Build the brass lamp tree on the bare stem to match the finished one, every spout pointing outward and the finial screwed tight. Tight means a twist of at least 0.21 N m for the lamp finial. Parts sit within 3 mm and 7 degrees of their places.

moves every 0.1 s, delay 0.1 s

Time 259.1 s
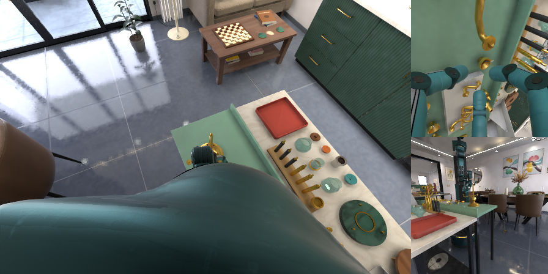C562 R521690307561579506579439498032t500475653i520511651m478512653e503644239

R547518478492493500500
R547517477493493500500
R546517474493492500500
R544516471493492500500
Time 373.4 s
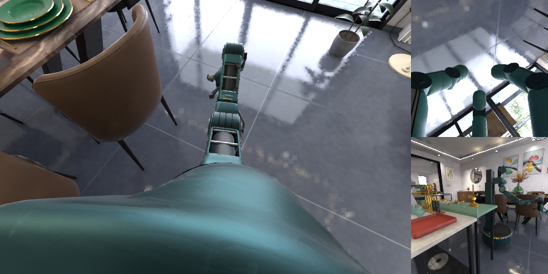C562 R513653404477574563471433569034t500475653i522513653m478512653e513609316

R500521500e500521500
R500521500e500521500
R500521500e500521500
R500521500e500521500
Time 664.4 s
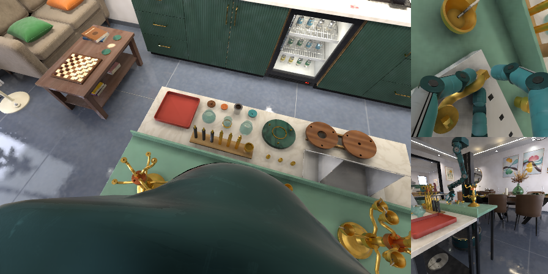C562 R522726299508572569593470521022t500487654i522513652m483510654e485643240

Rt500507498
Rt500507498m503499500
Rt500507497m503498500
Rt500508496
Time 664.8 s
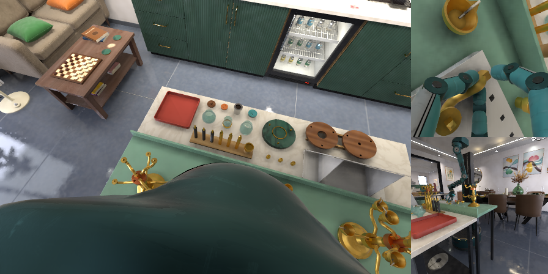C562 R522727299508572569593470521018t500490653i522513652m485509654e485643240

R502500501t500508495m504498499
R503501501t500508495
R503501501m504498499
Rt500507497
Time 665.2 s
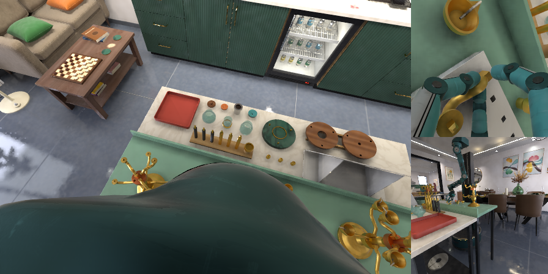C562 R522727299507572569593471521015t500492652i522513652m487507654e485643240

R503500501t500506498
Rt500505499
Rt500504499
hold
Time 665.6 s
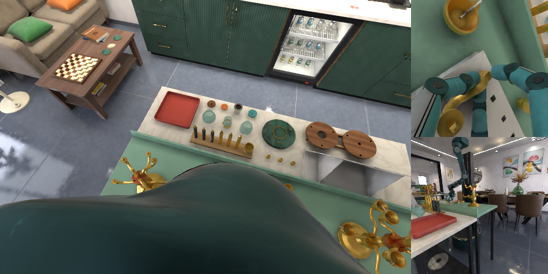C562 R522727299507572569593471521015t500492653i522513652m488507654e486643240

hold
Rt500500499m505497498
Rt500499499
Rt500498499m506497497
Rt500501498m506497497
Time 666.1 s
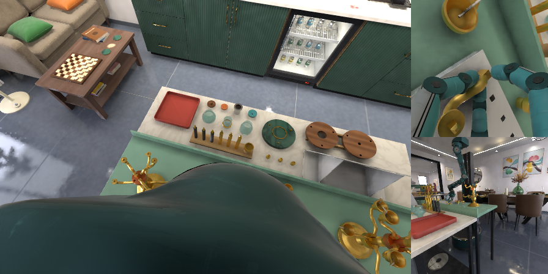C562 R523727299508572569593470521015t500490653i522513652m489506654e486643240

Rt500503498
Rt500506498m505497497
hold
hold
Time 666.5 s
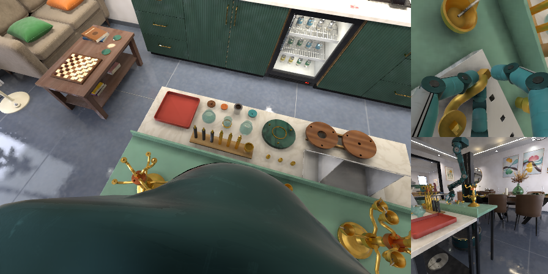C562 R523727300508572569593470521014t500490652i522513652m491505653e486643240

Rt500501500m503498499
Rt500502500
Rt500504500m503498500
hold
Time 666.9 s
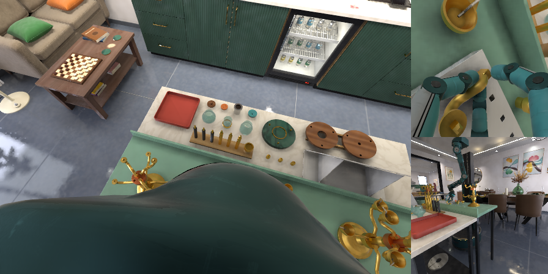C562 R523727300508572569593470521014t500490653i522513652m490506653e486643240

Rt500505499m504498499
R500499501t500505497m506497497
R499498501
hold
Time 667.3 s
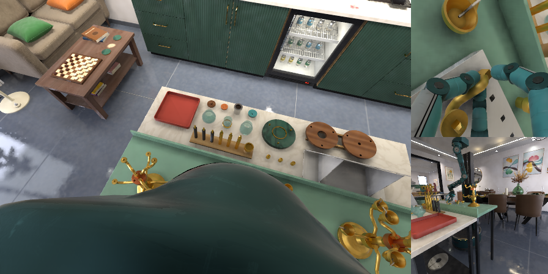C562 R522727299508572569593470520013t500492653i522513652m490506654e485643240

hold
hold
hold
hold
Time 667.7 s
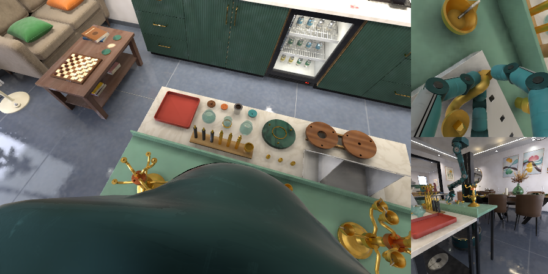C562 R522727300508572569593470520012t500493652i522513652m491505654e485643240

Rt500498500m502499498
Rt500497500m503498498
Rt500496501m504498498
Rm505497497
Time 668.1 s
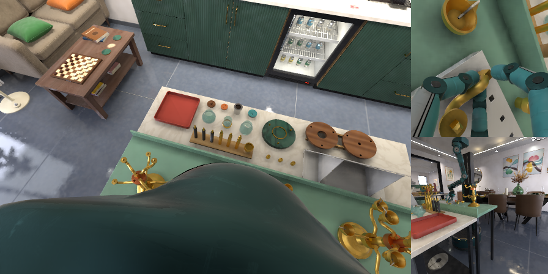C562 R522727300508572569593470520014t500490653i522513652m491505653e485643240

Rt500501500m506497497
Rt500504499
hold
hold
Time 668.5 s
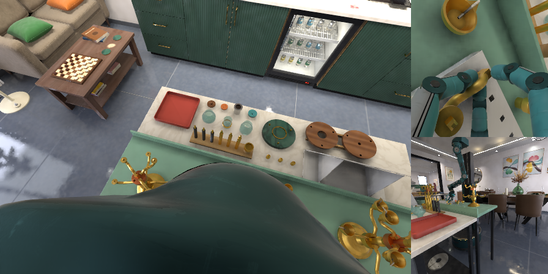C562 R522727300508572569593470520013t500489653i522513652m492504653e485643240

Rm501500500
Rt500505498
Rt500506497m502499499
Rt500507497m504498498
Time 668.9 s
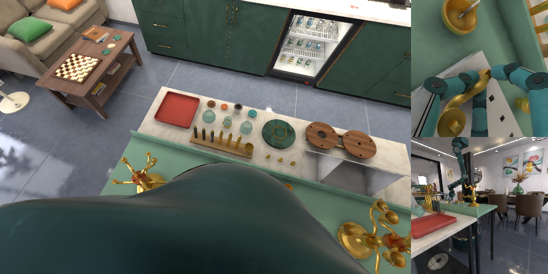C562 R522727300508572569593470520013t500491653i522513652m491505653e485643240

Rm505497497
R501500500500496500500t500503499
R501500500500493500500
R501499500500494500500
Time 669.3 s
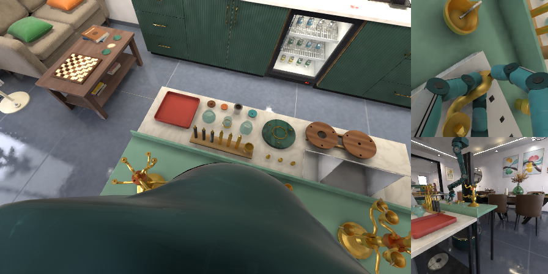C562 R522727300505572569592470524010t500494652i522513652m492505653e486643240

hold
Rt500497501m501499500
Rt500495501m502499499
Rt500496501m503498499
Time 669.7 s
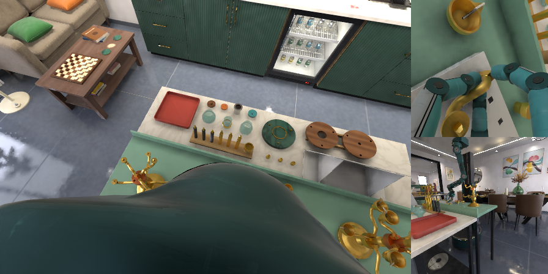C562 R522727299503572569592470527012t500491653i522513652m492505653e487643241

Rm504498498
Rt500502500m505497498
R501501500t500504499m504497497
R501502500t500506499
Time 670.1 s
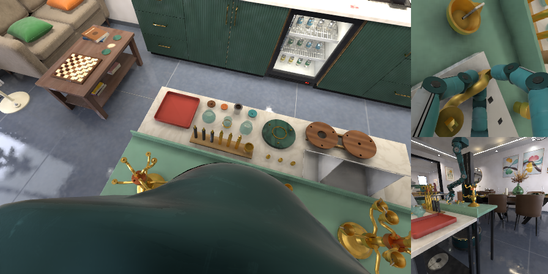C562 R522727299503572569592470527013t500490653i522513652m493504653e487643241

R501502500t500506498m503498498
R501501500t500504498
Rt500501499m502499499
Rt500500499m501500500
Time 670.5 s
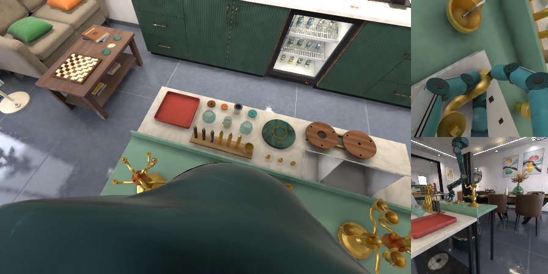C562 R523727299503572569592470527011t500492653i522513652m493504652e488643241

Rt500500499
hold
hold
R500499500t500501500
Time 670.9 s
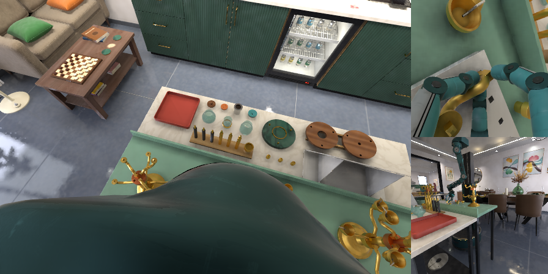C562 R523727299503572569592470527012t500491652i522513652m492504653e488643241

R500498499t500502500m502499499
hold
Rm503498498
R500499500
